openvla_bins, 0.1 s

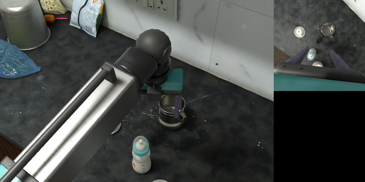R 53 55 975, 7 55 83, 99 3 -10, 97. Camera 965, -3 -66 -75

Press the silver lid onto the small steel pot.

115 127 141 133 134 135 193
